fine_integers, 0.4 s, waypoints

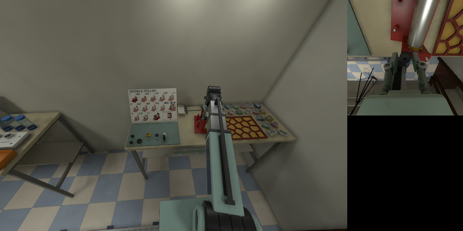R 638 -120 172, 0 0 -100, 4 -100 0, 35. Base. Camera 37 165 791, 72 -5 -69, -6 -100 0
63828,-12032,17244,31398,630,-50,3479,0,0,0

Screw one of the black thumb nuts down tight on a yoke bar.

63926,-12038,17245,30374,7948,-44,3477,0,0,0
